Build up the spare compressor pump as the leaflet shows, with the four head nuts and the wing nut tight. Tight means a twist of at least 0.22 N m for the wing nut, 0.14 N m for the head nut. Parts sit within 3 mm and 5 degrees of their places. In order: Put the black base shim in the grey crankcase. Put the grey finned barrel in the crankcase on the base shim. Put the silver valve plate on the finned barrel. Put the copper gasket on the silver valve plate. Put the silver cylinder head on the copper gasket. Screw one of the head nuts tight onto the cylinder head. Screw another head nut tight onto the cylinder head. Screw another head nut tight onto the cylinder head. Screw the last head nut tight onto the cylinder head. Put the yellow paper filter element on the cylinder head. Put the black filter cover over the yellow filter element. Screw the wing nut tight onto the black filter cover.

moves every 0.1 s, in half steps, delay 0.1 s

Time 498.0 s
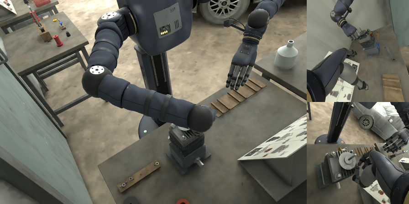C548 R515676367500600499524501597006t519532605i518563608m507545570r490541563l479540557e443613373 L555666416486598487550518585096t515514622i521391623m504391624r487391621l472393600e621623507

Rt489502500i509497500
Rt491503500i506496500
Rt497504500i502495500
Rt503506500i498493499
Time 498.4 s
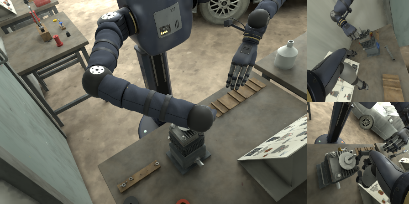C548 R515676367500600499524501597003t508534605i528560608m507545570r490541563l479540557e443613373 L555666416486598487550518585096t515514622i521391623m504391624r487391621l472393600e621623507

Rt506507499i496492498
Rt505505499
Rt505504498i496496498
Ri496496497
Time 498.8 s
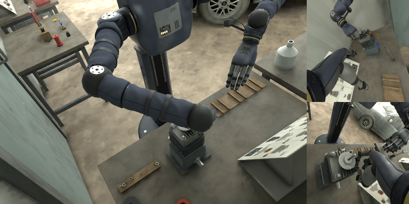C548 R515676367500600499524501597000t510537606i527555608m507545570r490541563l479540557e443612373 L555666416486598487550518585096t515514622i521391623m504391624r487391621l472393600e621623507

Rt506504497i496496497
Rt506505497i496496497
Rt506505497i496496497
Rt506505497
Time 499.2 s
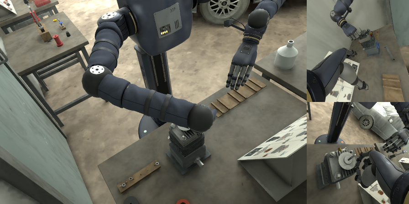C548 R515676367500600499524501597001t514535606i522557609m507545570r490541563l479540557e443612373 L555666416486598487550518585096t515514622i521391623m504391624r487391621l472393600e621623507

Ri498495497
Rt505505497
Rt502499500i498501499
Rt502498499i498504499
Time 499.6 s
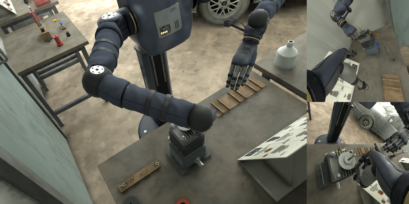C548 R515676367500600499524501597001t518535606i519558609m507545570r490541563l479540557e443612373 L555666416486598487550518585096t515514622i521391623m504391624r487391621l472393600e621623507

Rt501497500i499505500
Rt499498500i502504500
R500500500t494499500i506501500
Rt490501500i509498500
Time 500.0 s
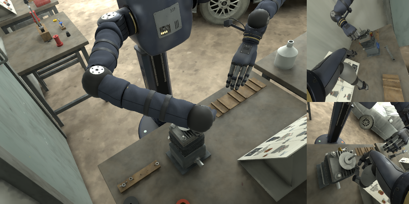C548 R515676367500600499524501597007t518532605i519563608m507545570r490541563l479540557e443613373 L555666416486598487550518585096t515514622i521391623m504391624r487391621l472393600e621623507

Rt490502500i509496500
Rt494503500i504495500
Rt500505500i499494499
Rt505508499i496492498
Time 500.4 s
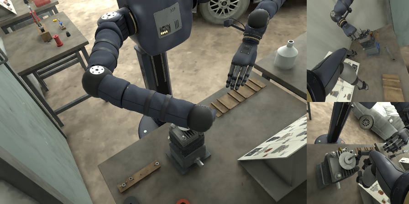C548 R515676367500600499524501597002t507534605i528559608m507545570r490541563l479540557e443613373 L555666416486598487550518585096t515514622i521391623m504391624r487391621l472393600e621623507

Rt506508498i496493497
Rt505505498i497496498
Rt505504498i496496498
Rt506504497
